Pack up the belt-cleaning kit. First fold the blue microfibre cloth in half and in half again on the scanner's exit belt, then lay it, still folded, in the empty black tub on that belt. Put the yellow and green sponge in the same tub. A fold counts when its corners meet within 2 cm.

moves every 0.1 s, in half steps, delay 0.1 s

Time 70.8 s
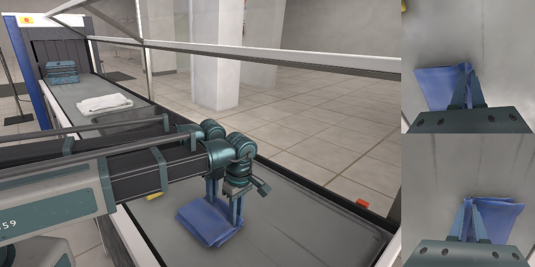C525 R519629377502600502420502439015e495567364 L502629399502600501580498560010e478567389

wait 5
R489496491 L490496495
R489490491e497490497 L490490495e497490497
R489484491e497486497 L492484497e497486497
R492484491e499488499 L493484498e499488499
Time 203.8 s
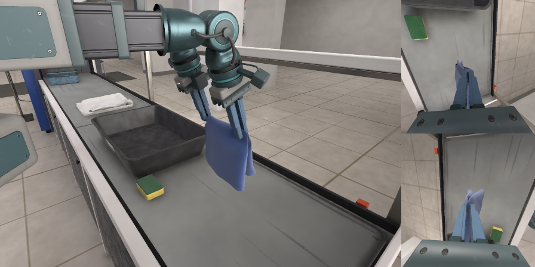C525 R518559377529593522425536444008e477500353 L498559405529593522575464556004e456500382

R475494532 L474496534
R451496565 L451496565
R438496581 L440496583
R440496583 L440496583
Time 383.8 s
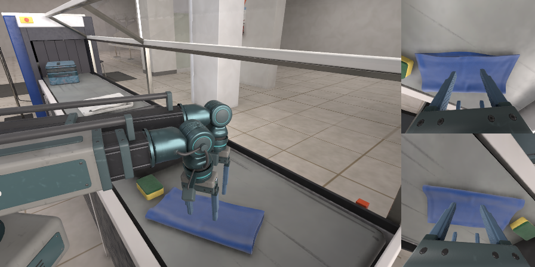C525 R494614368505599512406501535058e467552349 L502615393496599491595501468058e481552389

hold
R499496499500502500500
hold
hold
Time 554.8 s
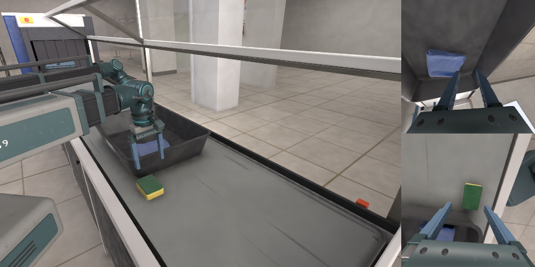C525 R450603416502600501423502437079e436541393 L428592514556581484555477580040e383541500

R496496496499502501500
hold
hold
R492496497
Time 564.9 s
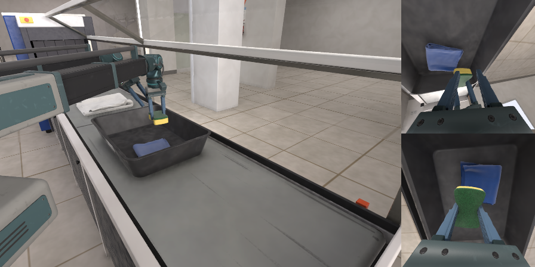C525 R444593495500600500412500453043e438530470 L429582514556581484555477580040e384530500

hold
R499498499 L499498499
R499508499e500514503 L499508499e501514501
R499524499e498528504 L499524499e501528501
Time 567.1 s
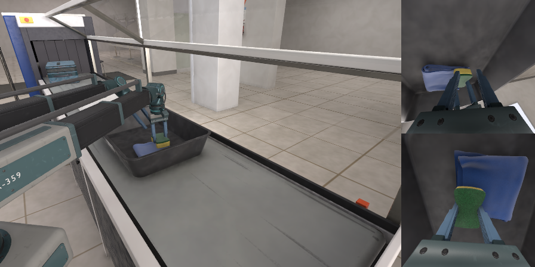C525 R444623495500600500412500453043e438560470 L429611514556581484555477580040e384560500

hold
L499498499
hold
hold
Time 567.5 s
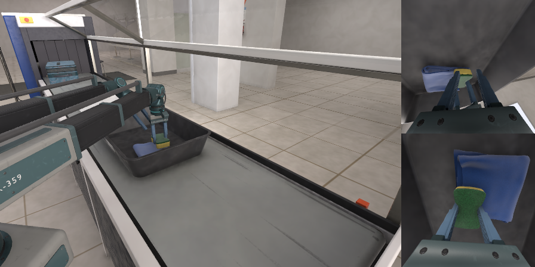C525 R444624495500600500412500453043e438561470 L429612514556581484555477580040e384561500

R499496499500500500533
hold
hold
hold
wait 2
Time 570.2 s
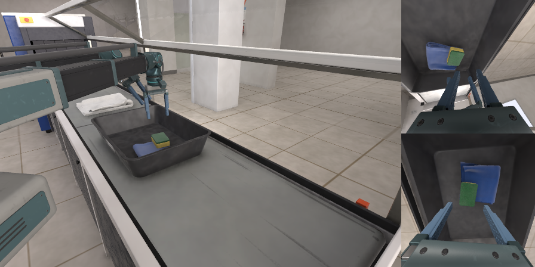C525 R444591495500600500412500453076e438528470 L429580514556581484555477580040e384528500

hold
hold
hold
hold
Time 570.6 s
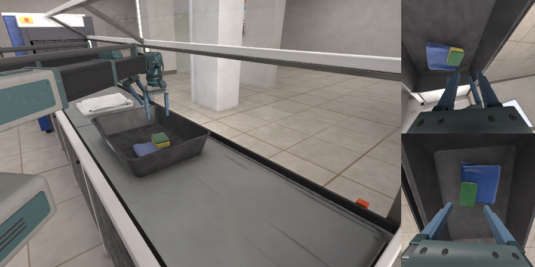C525 R444591495500600500412500453076e438528470 L429580514556581484555477580040e384528500

hold
hold
hold
hold
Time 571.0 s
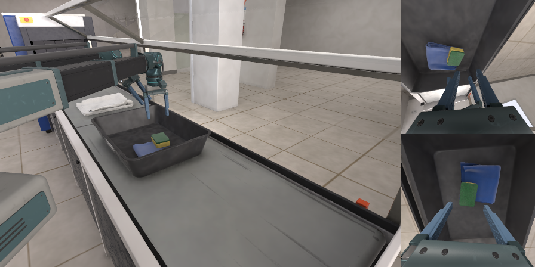C525 R444591495500600500412500453076e438528470 L429580514556581484555477580040e384528500

done
